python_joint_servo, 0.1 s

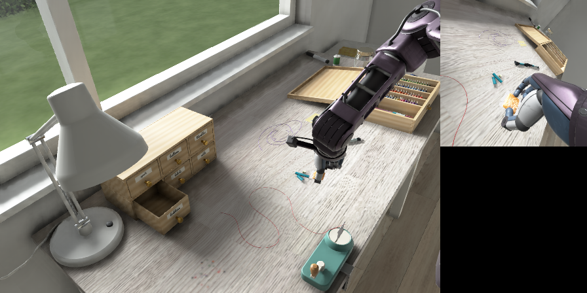R joints 84 55 -127 119 46 -81 154, 392 -273 67, 1 14 -99, 29 -95 -13, 15, tips 15 19 91, 15 57 92, 5 38 53, -8 37 47, -19 35 43. Torso joints 685. Camera 140 342 641, 55 -59 -59, -77 -64 -8
arm.servo_j([1.474, 0.959, -2.212, 2.075, 0.800, -1.416, 2.682])
arm.gripper.move(0.015)
arm.move_thumb(0.015, 0.019, 0.091)
arm.move_index(0.015, 0.057, 0.092)
arm.move_middle(0.005, 0.038, 0.053)
arm.move_ring(-0.008, 0.037, 0.047)
arm.move_little(-0.019, 0.035, 0.043)
torso.move(0.685)

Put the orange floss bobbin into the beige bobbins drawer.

arm.servo_j([1.512, 0.838, -2.169, 2.011, 0.866, -1.398, 2.617])
arm.gripper.move(0.001)
arm.move_thumb(0.015, 0.029, 0.088)
arm.move_index(0.016, 0.047, 0.088)
arm.move_ring(-0.008, 0.036, 0.048)
arm.move_little(-0.019, 0.035, 0.042)
